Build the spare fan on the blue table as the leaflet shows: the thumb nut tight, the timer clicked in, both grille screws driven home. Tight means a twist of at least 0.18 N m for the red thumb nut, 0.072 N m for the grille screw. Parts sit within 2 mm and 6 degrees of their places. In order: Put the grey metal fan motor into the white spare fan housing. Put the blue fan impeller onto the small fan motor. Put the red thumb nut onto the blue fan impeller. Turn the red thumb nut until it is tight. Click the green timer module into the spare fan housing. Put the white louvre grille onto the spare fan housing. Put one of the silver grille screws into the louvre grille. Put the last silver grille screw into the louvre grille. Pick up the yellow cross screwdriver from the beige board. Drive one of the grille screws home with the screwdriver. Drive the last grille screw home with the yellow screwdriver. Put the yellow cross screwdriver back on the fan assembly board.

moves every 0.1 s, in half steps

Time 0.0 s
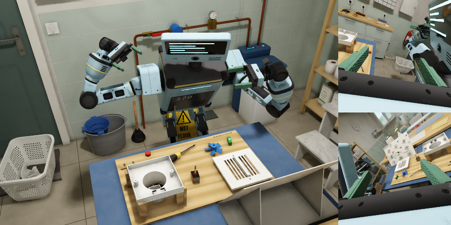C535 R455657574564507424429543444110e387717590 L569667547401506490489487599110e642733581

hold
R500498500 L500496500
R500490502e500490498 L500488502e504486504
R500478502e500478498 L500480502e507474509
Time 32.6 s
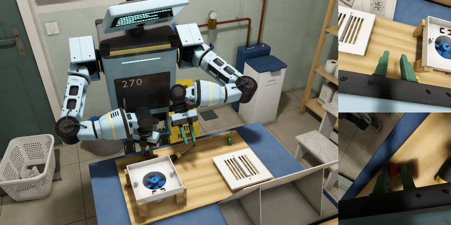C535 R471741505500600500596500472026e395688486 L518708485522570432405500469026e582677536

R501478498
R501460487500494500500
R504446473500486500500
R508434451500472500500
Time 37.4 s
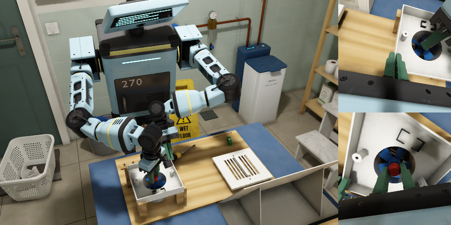C535 R484720450501600500441501419026e412675481 L497718469522571433405500469003e560661515

R498506499499608502500
R498506499499608502500
R498506499499610502500
R498506499500610504500
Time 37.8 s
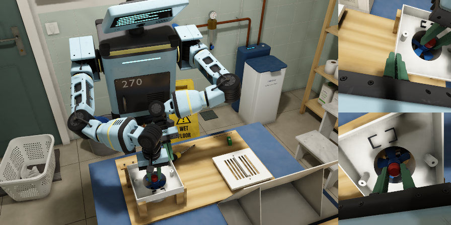C535 R484720450501600500401501487026e413678482 L497718469522571433405500469003e560661515

R498506499501610503500
R496506498499608502500e510524511
R496506500501608503500
R496506500501608503500
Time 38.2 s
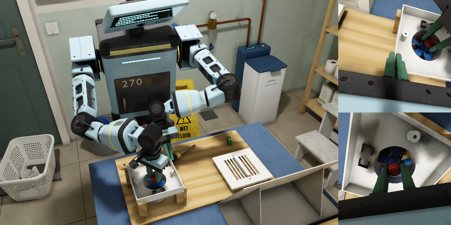C535 R484720450501600500422501563026e415682485 L497718469522571433405500469003e560661515

R497508501500610504500
R497508501500608504500
R496508500501610503500
R496508500501610503500
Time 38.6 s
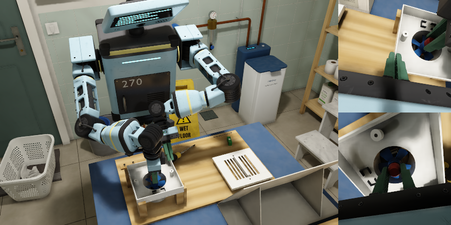C535 R484720450501600499492501600026e417686487 L497718469522571433405500469003e560661515

R495508502501602503500e517524517
R495508502501566503500
hold
hold
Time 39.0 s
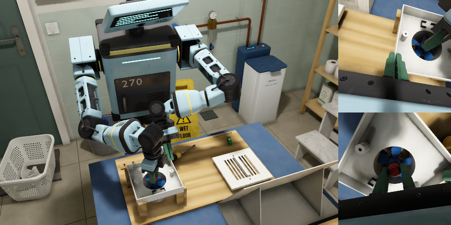C535 R484720450501600499530501595026e420689489 L497718469521571433405500469003e560661515

hold
R497508501502502501515
R497508501502502501509
R497506501502500501500
R498498499
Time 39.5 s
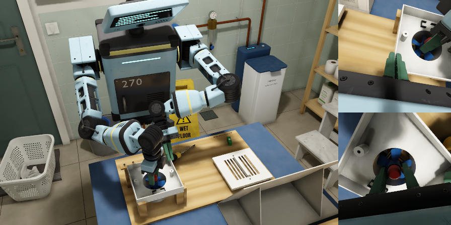C535 R484721450500600500530500595035e419689489 L497718469522571433405500469003e560661515

R500498500500476500500
R500500500501432498500
R501498498501400498500e481470480
R501498498501392498500e473454472
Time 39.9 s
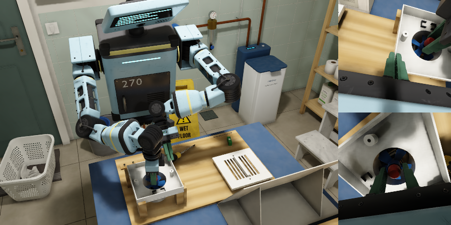C535 R484721450500600499486501599035e417686487 L497718469521571433405500469003e560661515

R501498498501392498500
R498500499503392499500
R500502500503392499500
R500500500501392498500
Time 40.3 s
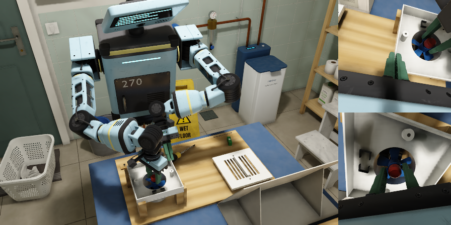C535 R484721450500600500418500558035e414679483 L497718469521571433405500469003e560661515

R500500500501392498500
R500498500501392498500
R500500500501392498500
R500500500501392498500
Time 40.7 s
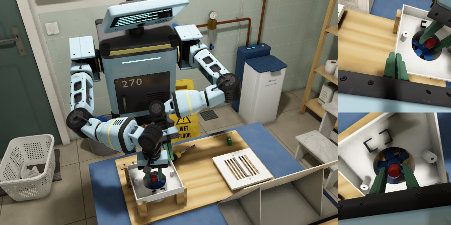C535 R483721450500600500401500490035e412675481 L497718469521571433405500469003e560661515

R500500500501392498500
R501500498501390498500
R500500500501390498500
R500500500501390498500
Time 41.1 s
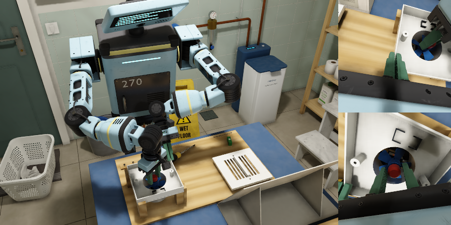C535 R483721450500600500449500414035e412672480 L497718469521571433405500469003e560661515

R502500501501392498500
R500500500500392500500
R501498498499392497500
R501500498501390498500
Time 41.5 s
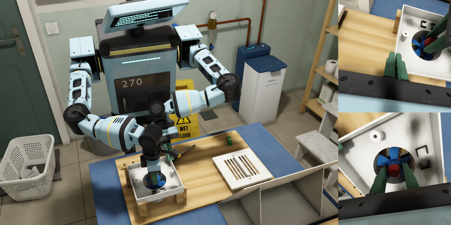C535 R484721450500600500528500404035e411669479 L497718469521571433405500469003e560661515

R500502500500392500500
R500500500500392500500
R500498500501392498500
R500500500501390498500
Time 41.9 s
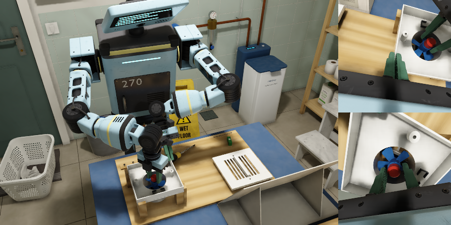C535 R484721450500600500584500446035e411666479 L497718469522571433405500469003e560661515

R500500500500392500500
R500500500500392500500
R500500500500390500500
R500500500500392500500
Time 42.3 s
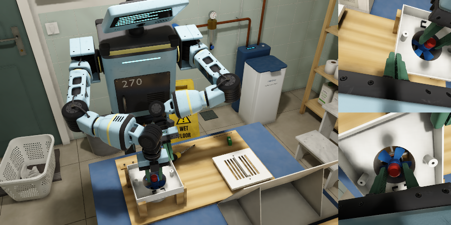C535 R483721450500600499594500535035e411664478 L497718469522571433405500469003e560661515

R500500500500416500500
R501500498500460500500
hold
R500500500
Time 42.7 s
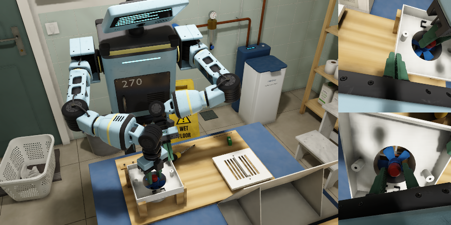C535 R484721450500600499574500568035e411663478 L497718469522571433405500469003e560661515

R500500500500500500465
hold
R500500500
hold
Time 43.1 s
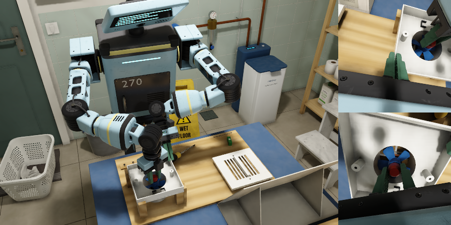C535 R484721450500600499574500568026e411663478 L497718469522571433405500469003e560661515

R500500500500526500500e500510500
R500500500502568501500
R499500502502596501500
R499500502500604500500
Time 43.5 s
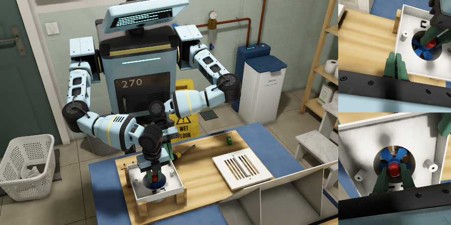C535 R484721449500600500592500540026e411665478 L497718469522571433405500469003e560661515

R499500502500608500500
R500500500500608500500
R500500500500608500500
R502500501500606500500
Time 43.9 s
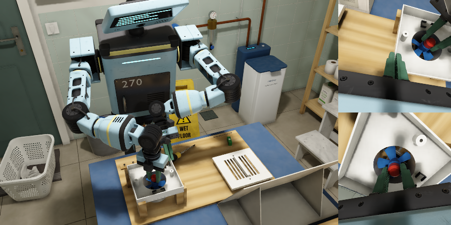C535 R483721450500600500588500452026e411667479 L497718469522571433405500469003e560661515

R502500501500608500500
R500502500500608500500
R500502500500608500500
R500502500500608500500
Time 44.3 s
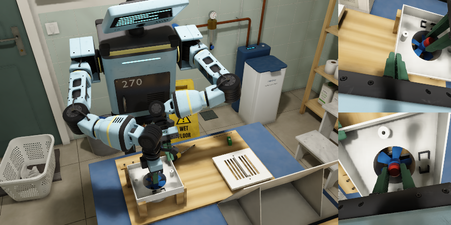C535 R483721450500600500526500403026e411668479 L497718469522571433405500469003e560661515

R500502500500608500500
R500502500499606502500e504518506
R500502500499606502500
R500502500499608502500
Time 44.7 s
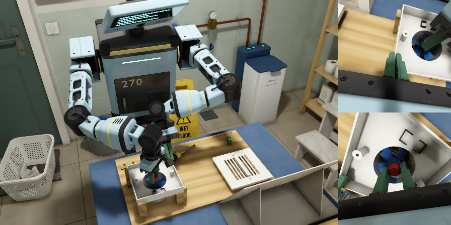C535 R483721450500600500448500414026e411672480 L497718469522571433405500469003e560661515

R500502500499610502500
R501502498499608502500
R498502499499606502500
R498502499499606502500
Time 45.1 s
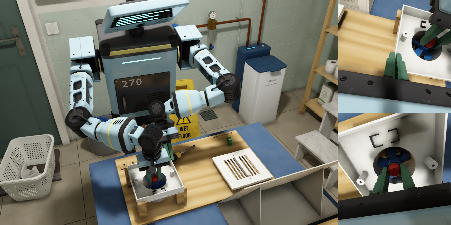C535 R484721450500600500402500479026e412674481 L497718469522571433405500469003e560661515

R498502499499608502500
R498502499499608502500
R498502499499608502500
R498504499501608503500e508522511
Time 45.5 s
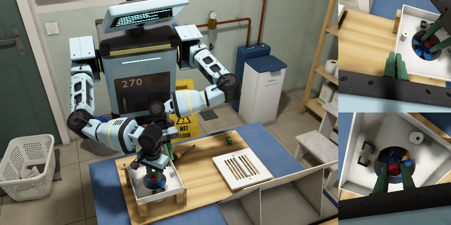C535 R484721450501600500418501557026e413677482 L497718469522571433405500469003e560661515

R498504499501606503500
R497504501499606502500
R497504501499608502500
R497504501501608503500
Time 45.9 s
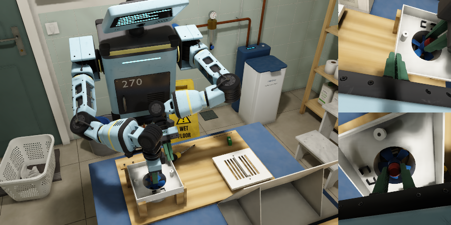C535 R484720450501600499485501599026e415682484 L497718469521571433405500469003e560661515

R497504501501582503500
R497504501501540503500
hold
hold
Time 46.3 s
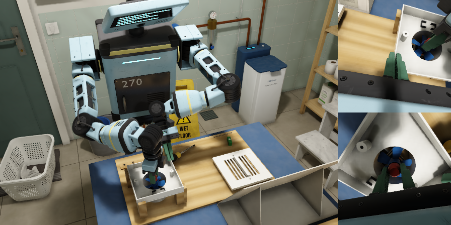C535 R484720450501600499523500597026e416683485 L497718469521571433405500469003e560661515

R497504501502498501514
R497504501502498501509
hold
hold
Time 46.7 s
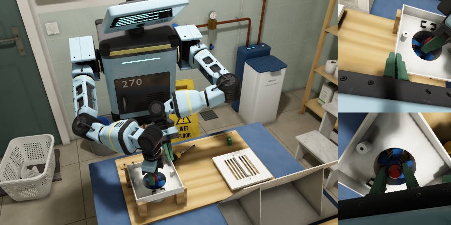C535 R483721450500600500523500597035e416684485 L497718469521571433405500469003e560661515

R502498501500492500500
R502498501500454500500
R500500500501414498500
R501500498501394498500
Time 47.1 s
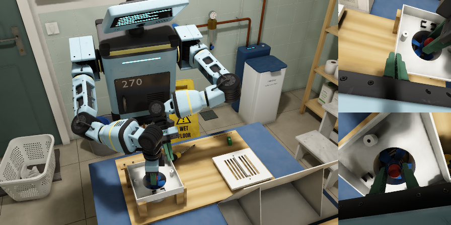C535 R484721450500600500489500599035e415682484 L497718469521571433405500469003e560661515

R500500500501392498500
R501498498501392498500
R500500500501390498500
R500500500501390498500
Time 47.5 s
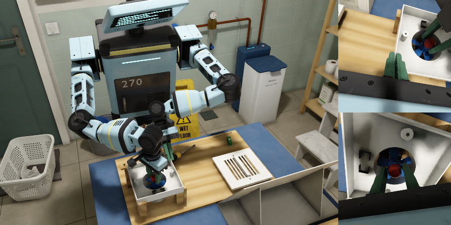C535 R484721450500600500420500560035e413677482 L497718469521571433405500469003e560661515

R500500500501392498500
R501498498501392498500e497490496
R500500500501392498500
R500500500501390498500
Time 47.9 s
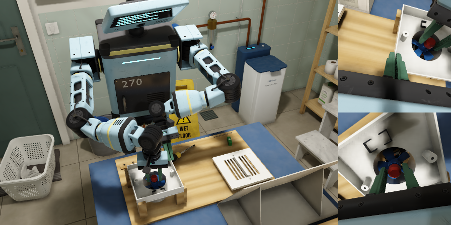C535 R484721450500600500400500492035e412675481 L497718469522571433405500469003e560661515

R500498500500392500500
R500498500501392498500
R500500500501392498500
R501500498501392498500
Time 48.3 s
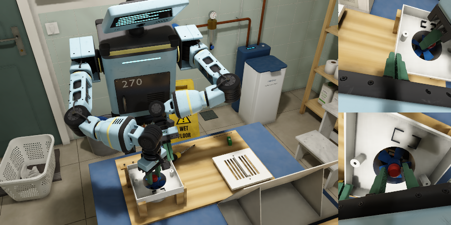C535 R483721450500600500446500416035e411671480 L497718469522571433405500469003e560661515

R501500498501392498500
R500500500501392498500
R500500500501392498500
R500500500500392500500
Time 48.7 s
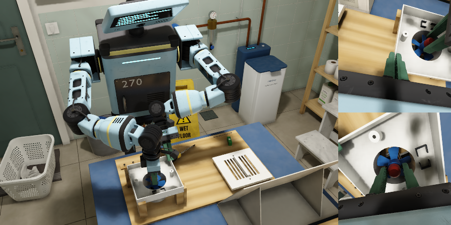C535 R483721450500600500526500403035e411668479 L497718469522571433405500469003e560661515

R500500500500392500500
R502498501501390498500
R500500500501390498500
R500500500501392498500
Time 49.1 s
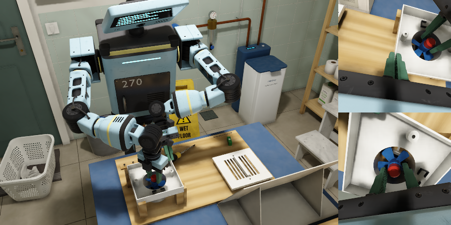C535 R484721450500600500583500444035e411666479 L497718469522571433405500469003e560661515

R500500500501392498500
R501500498500392500500
R501500498500392500500
R500500500500390500500
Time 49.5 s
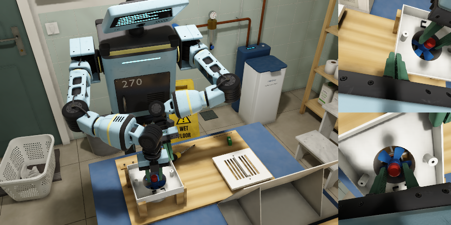C535 R484721450500600500595500532035e411664478 L497718469522571433405500469003e560661515

R500500500501398498500
R500500500501438498500
R500500500500478500500
hold
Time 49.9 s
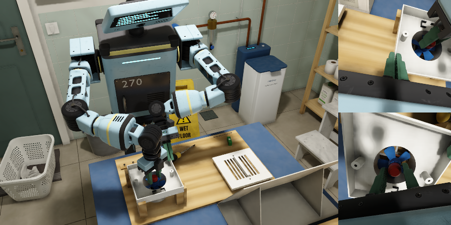C535 R483721450500600500568500573035e411663478 L497718469522571433405500469003e560661515

R500500500500500500465
hold
hold
hold
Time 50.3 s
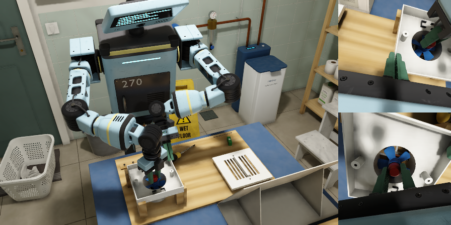C535 R484721450500600500568500573026e411663478 L497718469522571433405500469003e560661515

R500500500500508500500
R500500500500544500500e501510503
R500500500499582502500
R500500500500598500500
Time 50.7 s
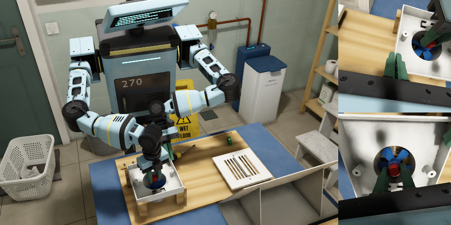C535 R484721450500600499588500548026e411664479 L497718469522571433405500469003e560661515

R499500502500602500500
R499500502500604500500
R500500500502604501500
R500500500502602501500
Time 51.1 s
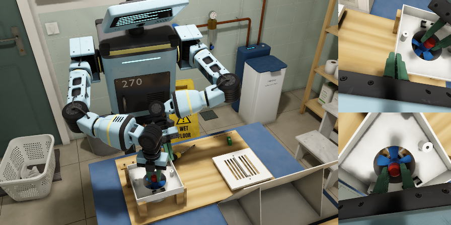C535 R483721450500600500596500472026e411666479 L497718469522571433405500469003e560661515

R499500502500602500500
R501502503500604500500
R502502501500602500500
R502502501500602500500
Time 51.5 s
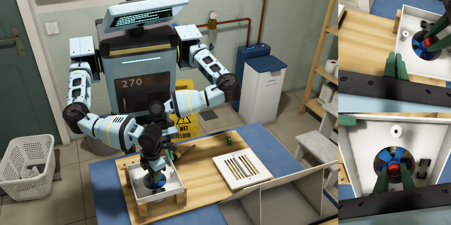C535 R483721450500600500549500413026e411668479 L497718469522571433405500469003e560661515

R500502500500604500500
R500502500500604500500
R500502500500604500500
R500502500500604500500e505518504
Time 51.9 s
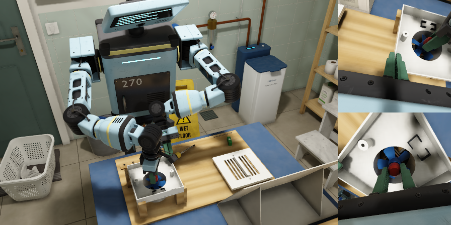C535 R483721450500600500474500403026e411670480 L497718469522571433405500469003e560661515

R501502498499604502500
R501502498499604502500
R500502500499602502500
R500502500500602500500
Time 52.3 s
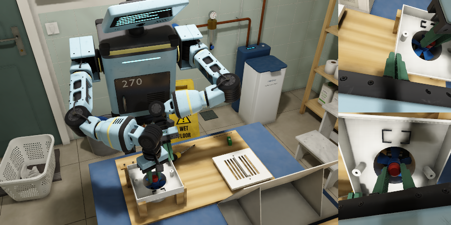C535 R484721450500600500414500450026e412673481 L497718469522571433405500469003e560661515

R498502499499604502500
R498502499499604502500
R498502499499604502500
R498502499499604502500
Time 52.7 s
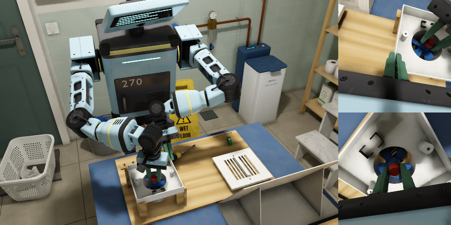C535 R484721450501600500403501525026e412676482 L497718469522571433405500469003e560661515

R498504499499604502500e507522508
R498504499501604503500
R498504499501604503500
R497504501499604502500
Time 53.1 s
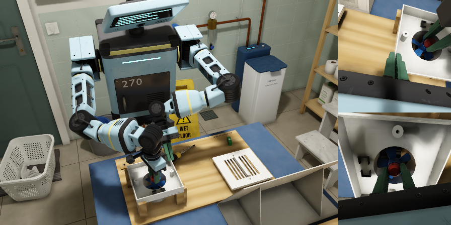C535 R484721450500600500441500581026e414679483 L497718469522571433405500469003e560661515

R497504501499598502500
R496504500502582501500
R497504501502566501500
R497504501501556503500e509516509
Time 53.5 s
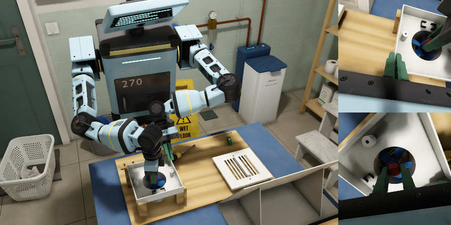C535 R484720450501600500505500600026e415682485 L497718469521571433405500469003e560661515

R497504501501546503500e520532518
R497506501501526503500
hold
hold
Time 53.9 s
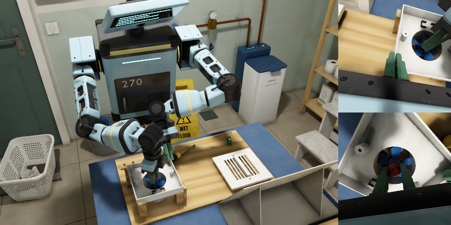C535 R484720450500600500532500595026e418686487 L497718469521571433405500470003e560661515

R497506501500500500515
R497506501500500500509
hold
hold
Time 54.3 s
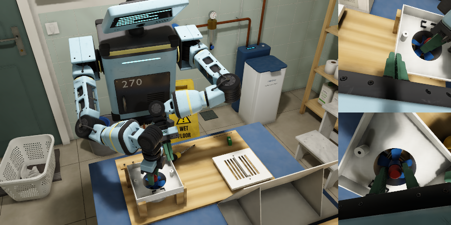C535 R483721450500600500532500595035e417687487 L497718469521571433405500469003e560661515

R502498501500486500500
R502498501503444499500
R501498498503408499500
R501500498501394498500
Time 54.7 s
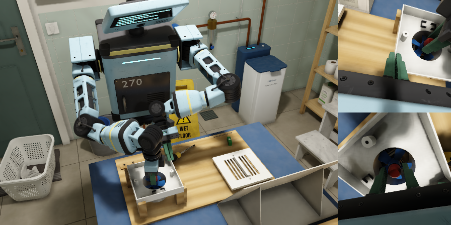C535 R484721450500600500494500600035e416684486 L497718469521571433405500469003e560661515

R501500498499392497500e483472485
R500498500501392498500
R500498500501392498500
R500500500501392498500 L500500500500500500500
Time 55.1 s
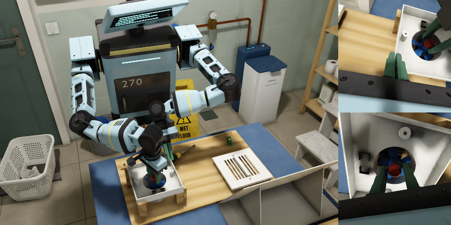C535 R484721450500600500423500564035e414679483 L497718469521571433405500469003e560661515

R500500500501390498500
R500500500501390498500
R500500500500392500500
R501498498500392500500
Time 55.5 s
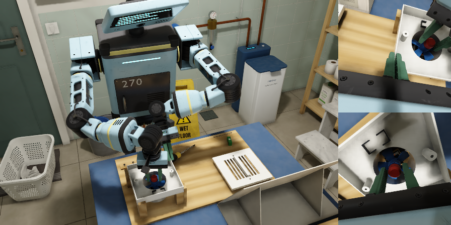C535 R484721450500600500401500487035e412675481 L497718469521571433405500470003e560661515

R500500500501392498500
R500500500501392498500
R500500500501392498500
R501498498501392498500
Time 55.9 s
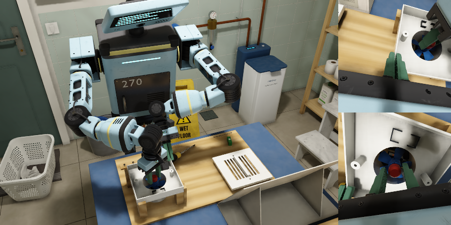C535 R484721450500600500442500418035e411672480 L497718469521571433405500470003e560661515

R500500500501392498500
R500500500500392500500
R501500498500392500500
R500500500501390498500
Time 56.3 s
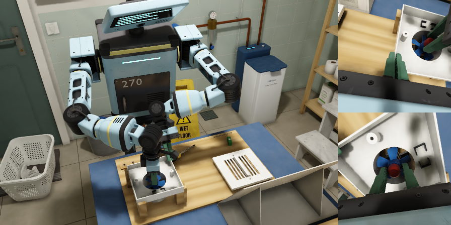C535 R484721450500600499510499401035e411668479 L497718469521571433405500470003e560661515

R500500500501392498500
R500498500500392500500
R500500500500390500500
R500500500501390498500e500498500
